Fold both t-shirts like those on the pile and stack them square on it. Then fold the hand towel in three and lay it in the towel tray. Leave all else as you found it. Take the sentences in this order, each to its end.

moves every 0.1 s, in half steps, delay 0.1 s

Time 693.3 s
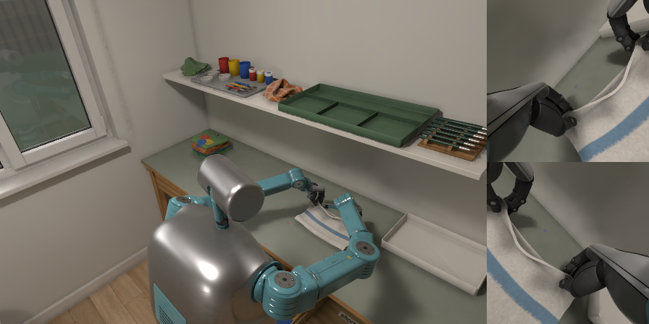C531 R596750518503600502568496573000t515542623i522556626m502554625e573699425 L565750556503600503418505443000t515459623i521443625m503445625e472713530

R490470490509500494500 L490468488506500491500
R485454483512498490500 L485452483509500487500
R481444480514498489500e524480460 L481442482509498485500i498528486
R483438484515498487500 L481442482509498483500
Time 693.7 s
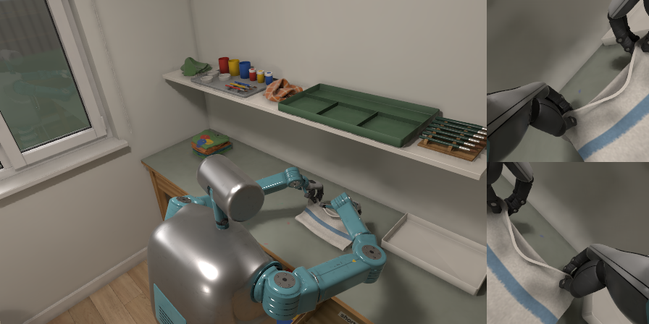C531 R594743516509599509567487573000t515542623i522556626m502554625e576698421 L563742553510599508418513444000t515458623i521442625m503445625e468714532

R486438487515498487500i497471485 L481444482509498483500
R488442489514498489500m502487493 L484446487511500484500
R488444489513500488500 L488448489511500486500
R489446492512500490500 L489446492509498487500e485490513
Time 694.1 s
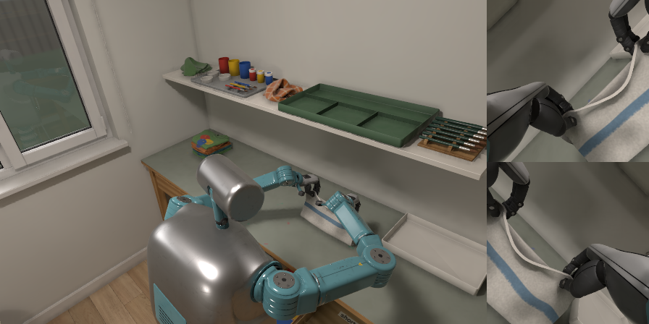C531 R591729513518596521564473572000t514542623i521556626m501553624e580694414 L560730550522596516421527445000t516458623i521443626m503445625e462716535

R491448494512498490500i498470484 L489442492509498487500
R493446493512498490500e509480485 L489442494509498487500t505465480
R494446491510498490500m504487493 L491448492509500487500
R497456493510498492500 L495458493508500489500
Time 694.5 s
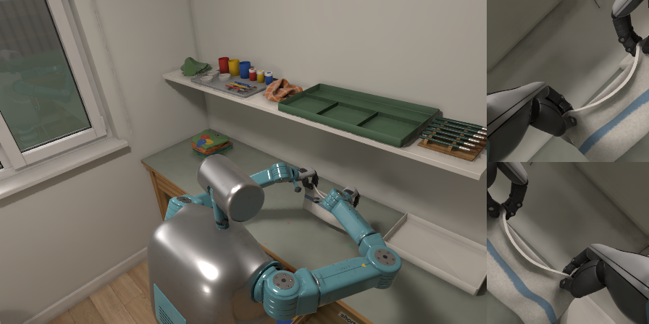C531 R590718512525592529561461569000t514542623i521556626m501553624e582691410 L558718549531592522425538446000t516458623i522442626m503445625e459714537

R500468498507500493500 L497470495505498493500
R502484500 L498484498503498496500
hold
hold
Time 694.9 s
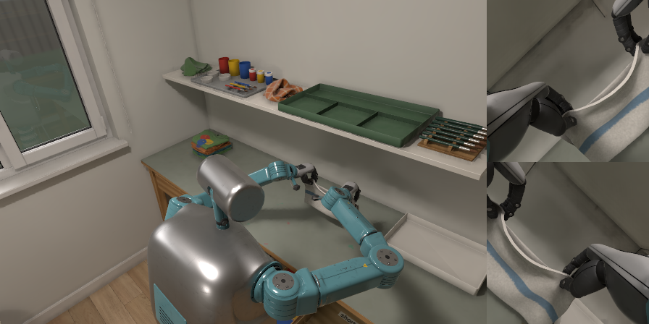C531 R590712512528590533559456568000t514543623i521556626m501553625e583689409 L558713548535590525427543447000t516458623i522442626m503445625e459713538

R500500500
hold
hold
hold
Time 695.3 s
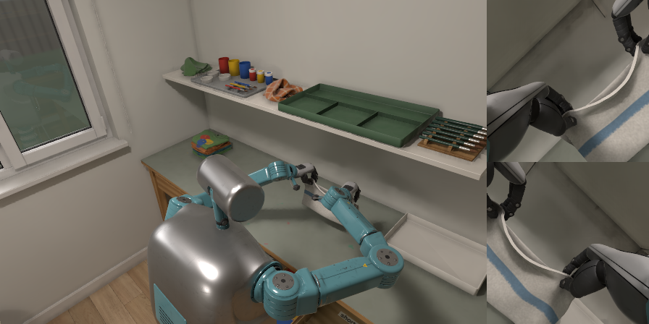C531 R590712512528590533559456568000t514543623i521556626m501553625e583689409 L558713548535590525427543447000t516458623i522442626m503445625e459713538

hold
hold
hold
hold
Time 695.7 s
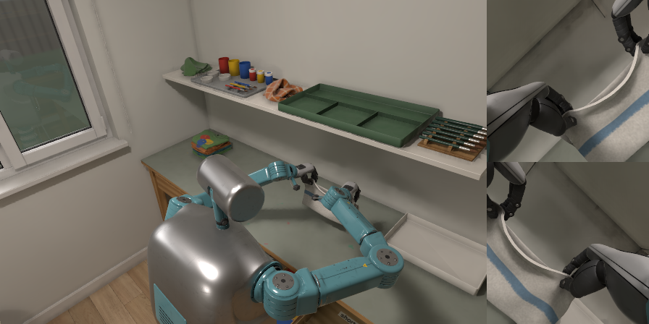C531 R590712512528590533559456568000t514543623i521556626m501553625e583689409 L558713548535590525427543447000t516458623i522442626m503445625e459713538

hold
hold
hold
hold
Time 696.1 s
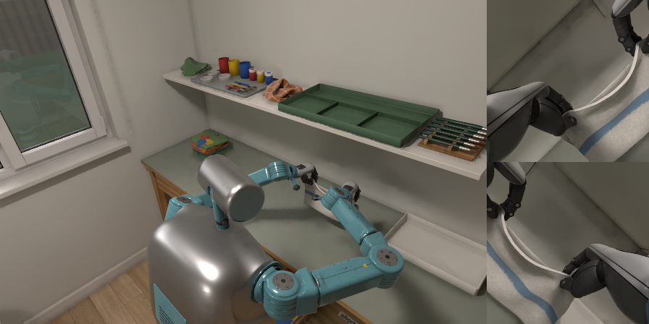C531 R590712512528590533559456568000t514543623i521556626m501553625e583689409 L558713548535590525427543447000t516458623i522442626m503445625e459713538

B502496500
B504488500
B506478500
B508469499
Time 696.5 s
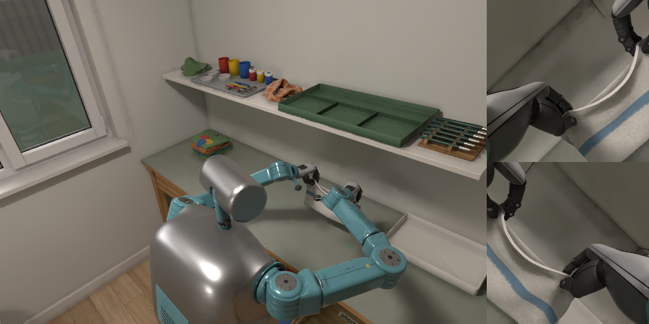C531 R593712510528590533559456568000t514543623i521556626m501553625e585689408 L561713547535590525427543447000t516458623i522442626m503445625e461713537

B510461499
B512454499
B514448499
B515443499
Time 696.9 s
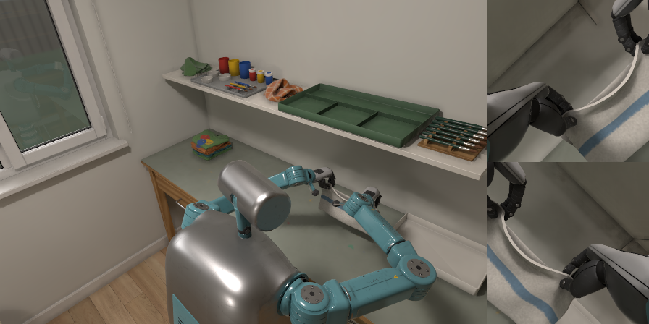C531 R606712501529590533559456568000t514543623i521556626m501553625e599689398 L574713538535590525427543447000t516458623i522442626m503445625e476713527

B516439499
B517436499
B517435499
B517436499
